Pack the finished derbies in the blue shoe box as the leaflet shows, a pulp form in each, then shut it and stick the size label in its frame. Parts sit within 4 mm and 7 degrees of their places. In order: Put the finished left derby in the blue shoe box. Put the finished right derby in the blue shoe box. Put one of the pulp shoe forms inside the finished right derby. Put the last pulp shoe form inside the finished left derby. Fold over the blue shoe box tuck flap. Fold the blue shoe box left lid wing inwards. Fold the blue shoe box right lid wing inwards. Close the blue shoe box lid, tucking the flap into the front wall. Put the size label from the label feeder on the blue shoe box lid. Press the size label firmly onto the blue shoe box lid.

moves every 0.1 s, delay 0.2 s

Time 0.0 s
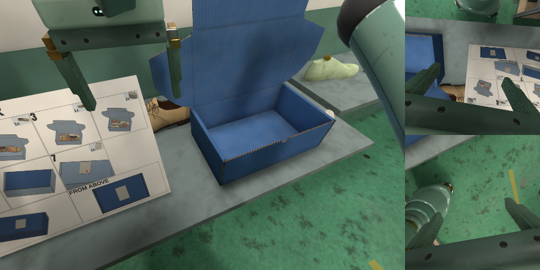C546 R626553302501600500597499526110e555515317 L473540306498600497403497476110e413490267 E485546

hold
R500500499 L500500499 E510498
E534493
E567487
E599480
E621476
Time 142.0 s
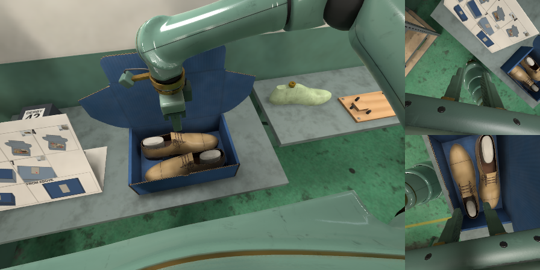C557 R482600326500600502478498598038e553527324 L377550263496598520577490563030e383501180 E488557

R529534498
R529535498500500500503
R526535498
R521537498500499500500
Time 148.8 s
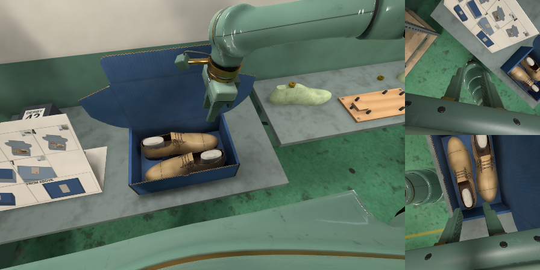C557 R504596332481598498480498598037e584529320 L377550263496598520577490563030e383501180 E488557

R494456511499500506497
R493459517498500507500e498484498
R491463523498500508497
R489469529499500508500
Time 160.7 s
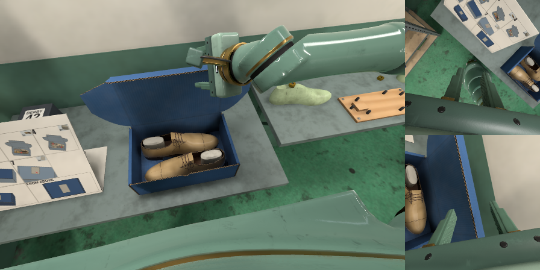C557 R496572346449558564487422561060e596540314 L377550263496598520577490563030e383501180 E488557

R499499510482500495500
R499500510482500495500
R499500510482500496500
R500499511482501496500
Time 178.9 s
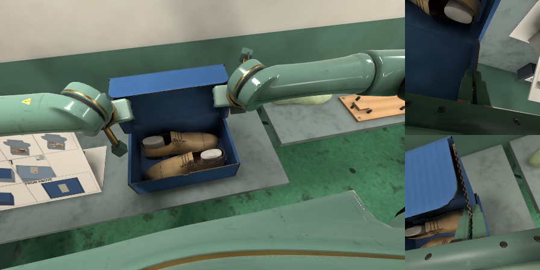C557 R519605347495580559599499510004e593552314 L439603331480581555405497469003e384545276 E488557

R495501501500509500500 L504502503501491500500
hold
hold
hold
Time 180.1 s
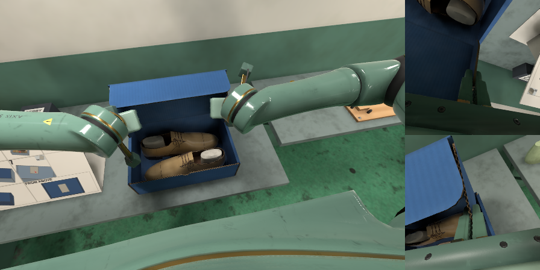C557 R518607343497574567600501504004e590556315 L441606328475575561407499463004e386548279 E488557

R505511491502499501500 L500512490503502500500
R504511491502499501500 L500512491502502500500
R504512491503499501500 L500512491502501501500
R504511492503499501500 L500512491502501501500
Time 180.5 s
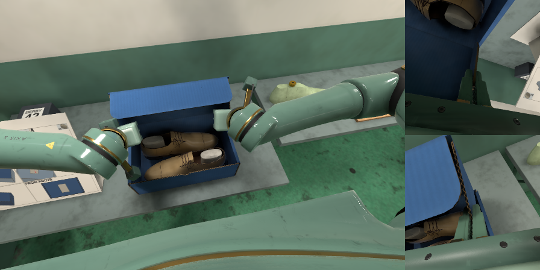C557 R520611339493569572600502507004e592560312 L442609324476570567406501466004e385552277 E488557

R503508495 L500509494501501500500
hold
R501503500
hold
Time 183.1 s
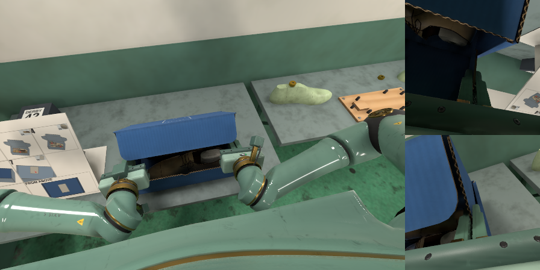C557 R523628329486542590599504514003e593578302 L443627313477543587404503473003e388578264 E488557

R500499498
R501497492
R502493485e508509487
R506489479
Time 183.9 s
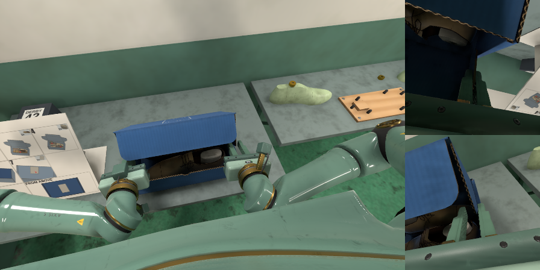C557 R526625321486543589599504514025e598581296 L443627313477543587404503472003e388578263 E488557

R523492510496488494500
R513491511495487494500e529462490
R504490511495486493505
R498489511495485493500
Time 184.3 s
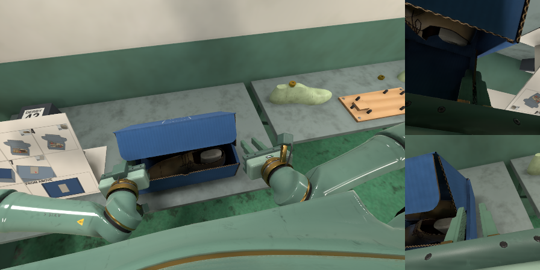C557 R535621321477548584596499527024e611564296 L443627312477543587404503472003e388578263 E488557

R497489510495485493500e515475490
R498489509495486493500
R498489509495486494500
R498489509495485494500
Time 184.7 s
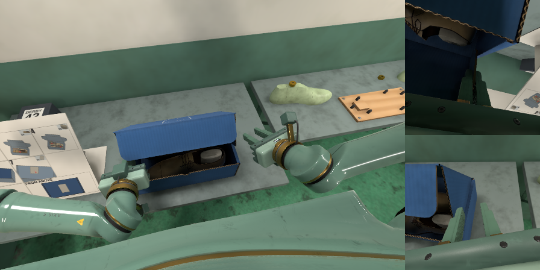C557 R536616327464558573587491549029e619552292 L443627312477543587404503473003e388578263 E488557

R498489510495485493503
R499489510495485493500e505484495
R499489509495486493503
R499489509495486493500e502489498
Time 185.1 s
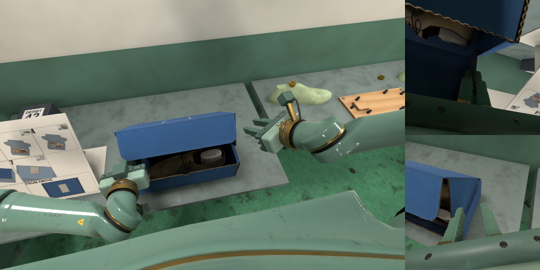C557 R536612330457565562575488565029e623543289 L443627312477543587404503473003e388578263 E488557

R499489510495485493500 Le500499500
R499490509494485493500
R498490508495485493505e495490507
R493489504495486494500 Le500499500
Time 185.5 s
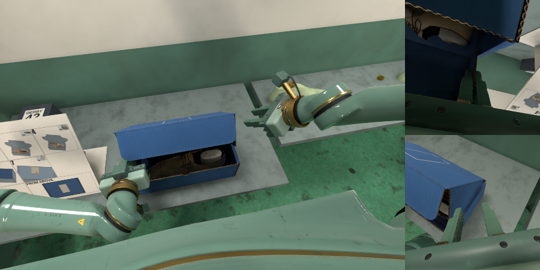C557 R535607335452575545556487582034e624538288 L443628313477544587404503473003e388578264 E488557

R488491498495486494503e488487517
R485491495495485493500
R483489495495485493503
R483491493494486493500
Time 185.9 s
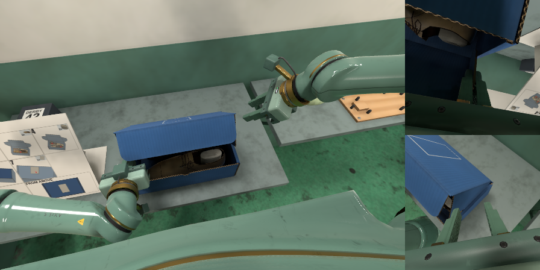C557 R532603337451582529537489592042e620533293 L443628313477544587404503472003e388578263 E488557

R483491493495486493503
R482491493495485493500
R482490494495485493503
R483490494495486493500
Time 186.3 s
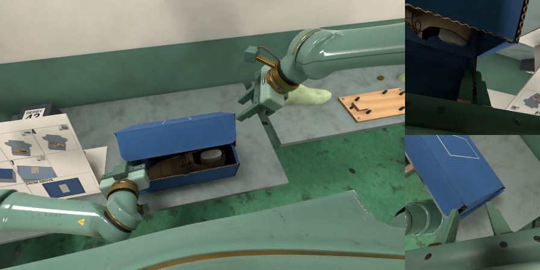C557 R525599335456589513515493599048e612527302 L443628312477544587404503473003e388578263 E488557

R483491493495486494503
R478494493496488495500
R473498494497491496500
R468501493498494497500e464492517
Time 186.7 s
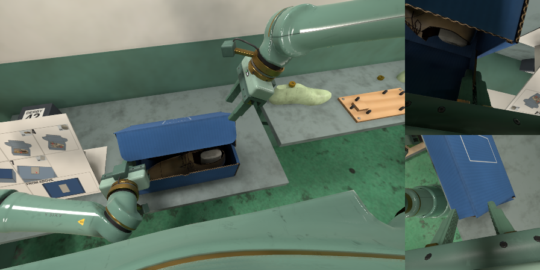C557 R517595332463593497493500600054e602522309 L443628312477544587404503473003e388578263 E488557

R465502493498496498504
R466505493498496498500
R470508494499496498500
R479515496
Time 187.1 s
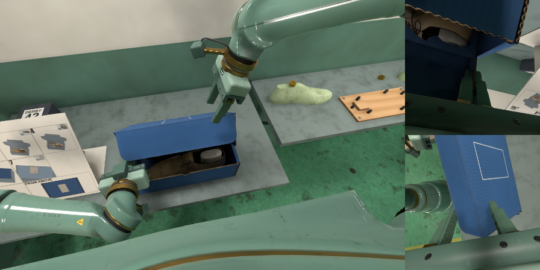C557 R506594330468594491484504599058e587518317 L443627312476544587404503472003e388578263 E488557

R487520498
R493519499
R496514499
R498507500
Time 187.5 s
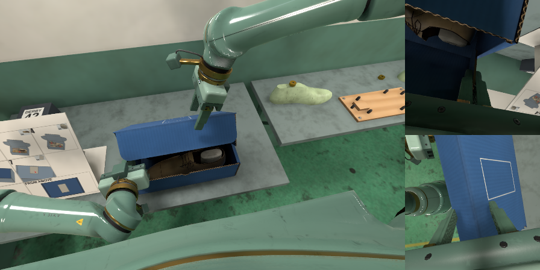C557 R495600328471595488480506598058e576521321 L443627312477544587404503473003e388578263 E488557

hold
hold
hold
L499501501499500500517
hold
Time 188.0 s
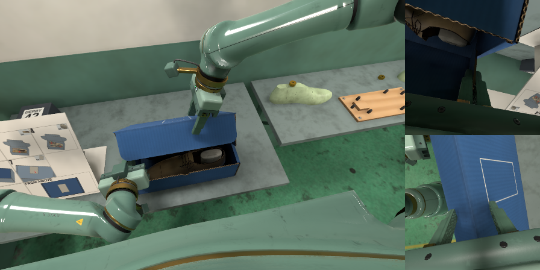C557 R493604327471595488480506598058e575524322 L443627312477544587404503473003e388578263 E488557

hold
hold
L502498496
L503495490e499509488
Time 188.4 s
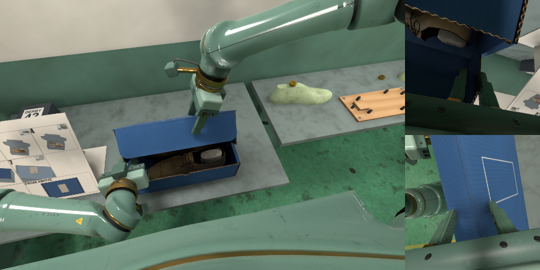C557 R493604327471595488480506598058e575523321 L442627312477544586404503473021e388578263 E488557

L504492483e498514478
L505488476
L500489475
L491492481
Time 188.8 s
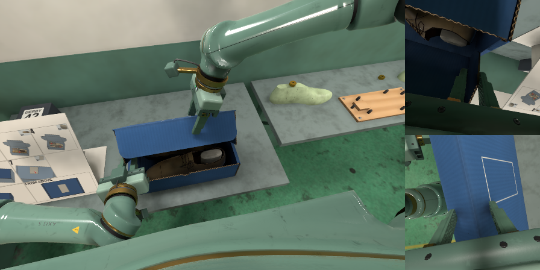C557 R493604328471595488480506598058e575524321 L444625308477545586404503472020e387581258 E488557

L481495486
R500500499 L475497489
L473498490
L474498492e481484479
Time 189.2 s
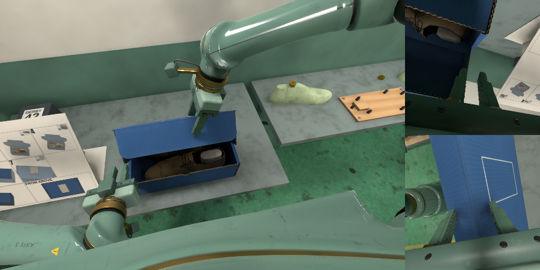C557 R493604328471595489480506598058e575524321 L439622300477545586404503473020e383581251 E488557

L479499494
L485499495
L491499497
hold
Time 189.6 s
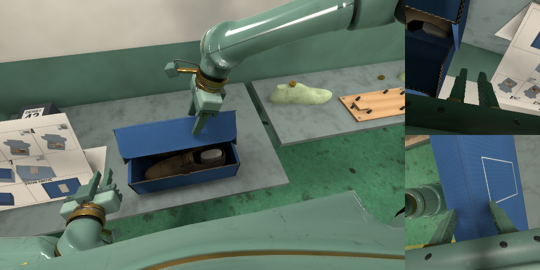C557 R493604328471595489480506598058e575524322 L429622297477545586404503473020e375574244 E488557

hold
hold
R501504497502500500500
R501509494505500501503
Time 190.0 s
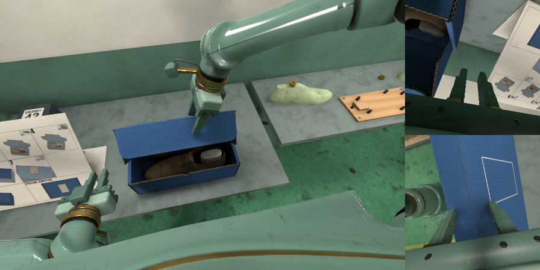C557 R493604327471595489480506598058e575524322 L427622296477545586404503473020e373572242 E488557

R502512491509500501500
R503513490512500502495
R503513490513500503495
R502514491514500503497
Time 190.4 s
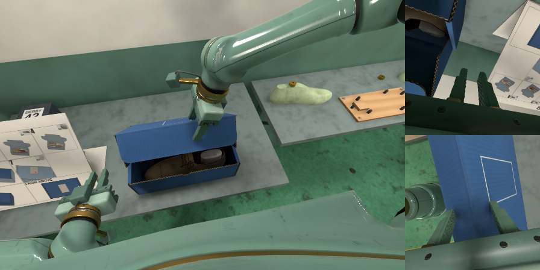C557 R494608325470595498480496598060e575523321 L427622296477545586404503473020e373572242 E488557

R502514491514500503500
R502515492514500503500
R501515493514500503497
R501515494513500502500e496522502
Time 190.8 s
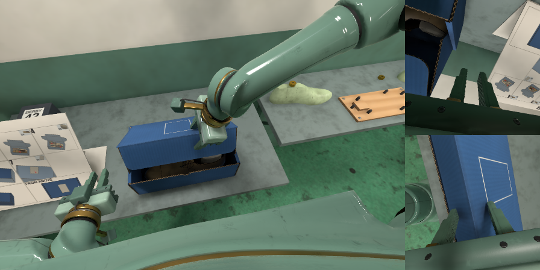C557 R495613321465592517481475595052e575525322 L427622296477545586404503473020e373572242 E488557

R501514495511500502500 Le500501499
R501512496509500502500
R501512497507500501500
R500508498506500501500
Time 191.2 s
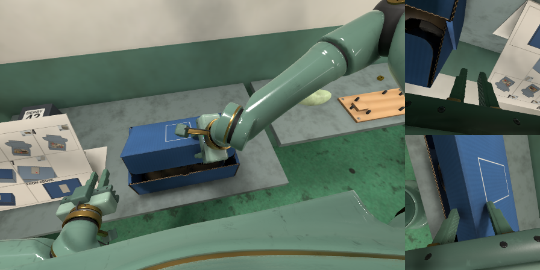C557 R495619319462586533482458589050e574535323 L427622297477545586404503473020e373571242 E488557

R500506499
hold
hold
R501506499503500500500
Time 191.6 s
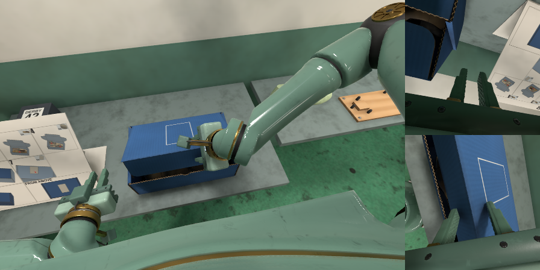C557 R495621317461583539482452586050e574542323 L427622296477545586404503473020e373572242 E488557

R501511497506500501500
R501513497507500501500
R501512498507500501503e495517498
R501512498506500501500
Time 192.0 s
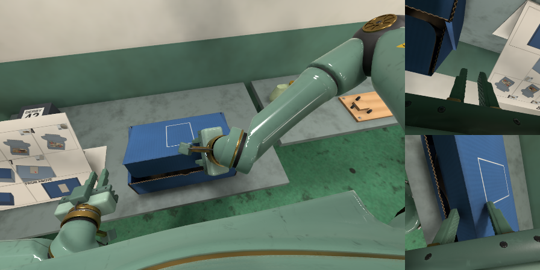C557 R495623316460580544483447583050e573545322 L427622296477545586404503473020e373572242 E488557

R501511498505500501497
R501510498504500500500
R501508498503500500500e503516496
R501505499
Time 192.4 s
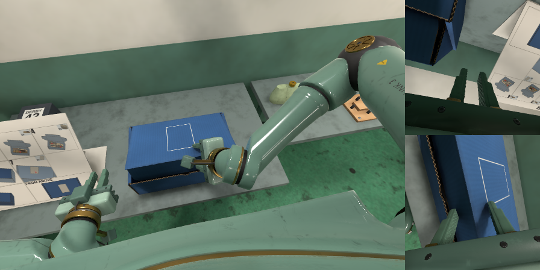C557 R495628315458576550484439578052e572553321 L427622296477545586404503473020e373572242 E488557

hold
R501501501
hold
hold
hold
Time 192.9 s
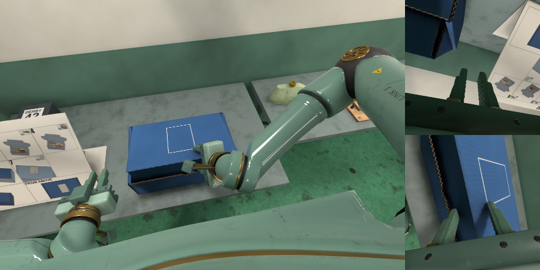C557 R496629315458575552484438577052e573557320 L427622296477545586404503473020e373572242 E488557

R501501499496500498505
R502501498491500497513
R502500497487500497500
R502500495484500496505
R501500493483500496500
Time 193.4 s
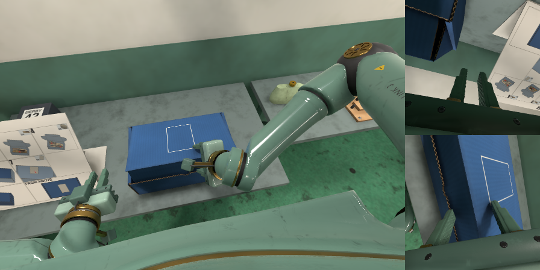C557 R496629314459578547483443580065e573554321 L427622296477545586404503473020e373572242 E488557

R501501493483500497504
R501503493484500497500
R501505494485500497500
R501506496487500497500
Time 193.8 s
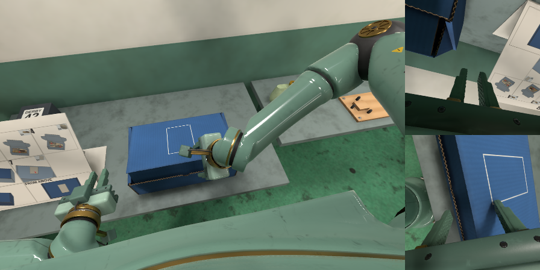C557 R496630312463588530481461590075e573546322 L427622296477545586404503473020e373572242 E488557

R501507497488500497500e493489502
R501507498492500498500
R500508498496500499500
R500508498
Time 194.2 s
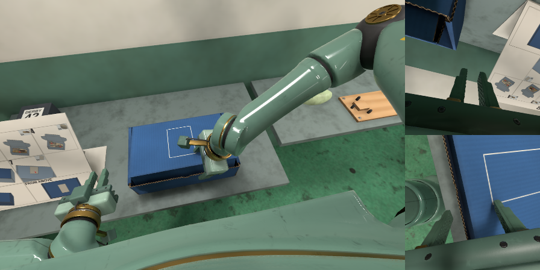C557 R497633310467594510480483596074e572542323 L427622296477545586404503473020e373572242 E488557

R500506499499500500500
R500504499
hold
hold
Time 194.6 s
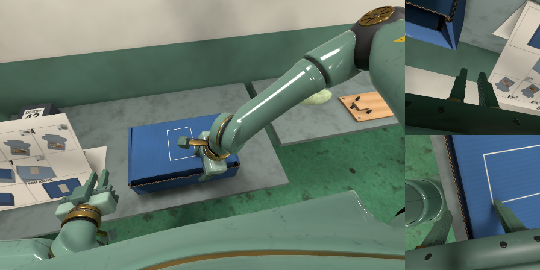C557 R497636310468595507480486597074e571543323 L427622296477545586404503473020e373572242 E488557

hold
R500502499
R500504499
R501506499
R501506499
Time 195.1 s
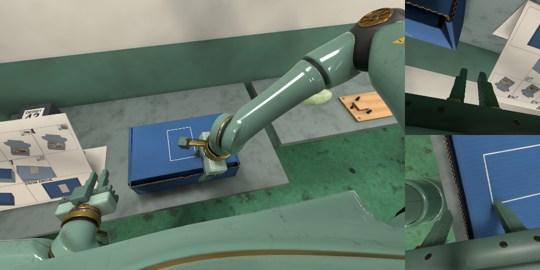C557 R497637310468595506480487597074e571543323 L427622296477545586404503473020e373572242 E488557

R501505499
R500503499
R500502499
R500502499
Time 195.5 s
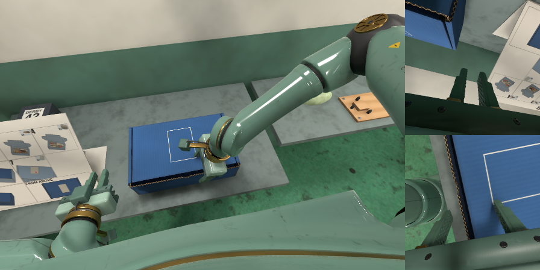C557 R497639310468595506480487597074e571545323 L427622296477545586404503473020e373572242 E488557

hold
hold
hold
R500502500505500501497
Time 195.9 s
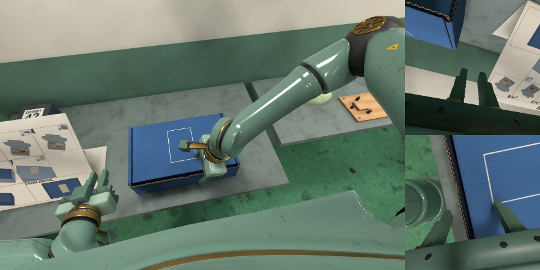C557 R497640309468595506480487597074e571546323 L427622296477545586404503473020e373572242 E488557

R500504501511500502500
R500505502514500503497
R499504504515500504500
R499502504510500503497
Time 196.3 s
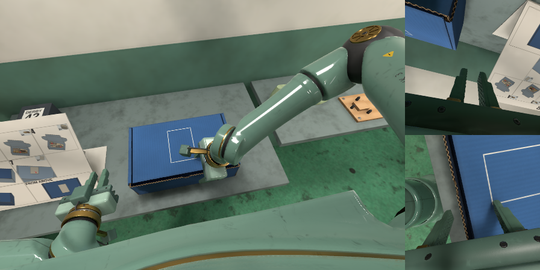C557 R497640310466593516480476595069e571549322 L427622296477545586404503473020e373572242 E488557

R499500504
R499499503500500500497
R499499503
R499500503500500500497
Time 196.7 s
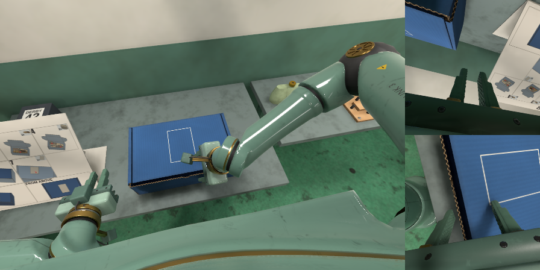C557 R497641311463589527481465592063e573555320 L427622296477545586404503473020e373572242 E488557

R499500503
R499500502500500500497
hold
R499499502500500500497
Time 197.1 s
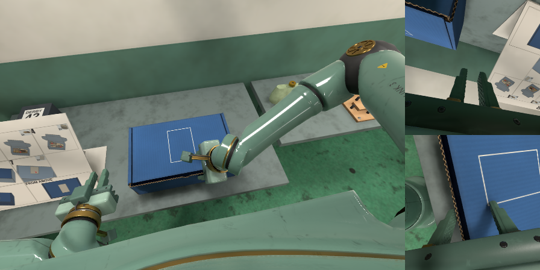C557 R496641312464589526481465592058e573554321 L427622297477545586404503473020e373572242 E488557

hold
R500500501500500500497
hold
R500500501500500500510
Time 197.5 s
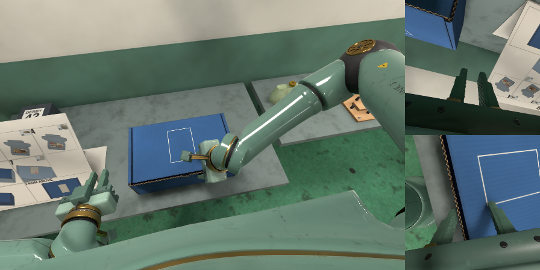C557 R496641312464589526480465592054e573554321 L427622296477545586404503473020e373572242 E488557

R500501499501500501500
R501501496501500501504
R501497495
R501492497
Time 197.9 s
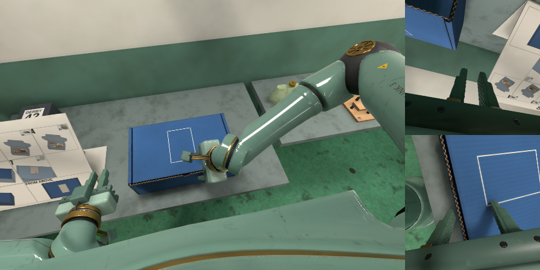C557 R496641312463589527481465592064e573555320 L427622296477545586404503473020e373572242 E488557

R500483498497500499500e499482505
R501475500494500499497
R502467502491500498500
R504464503490500498497
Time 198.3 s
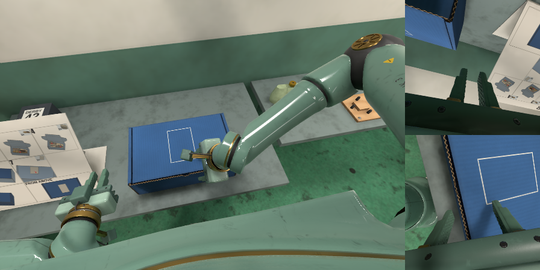C557 R497636311464590524481467592067e574552321 L427622296477545586404503473020e373572242 E488557

R505469503491500498500
R505477503494500499497
R503487501
R501495500499500500497
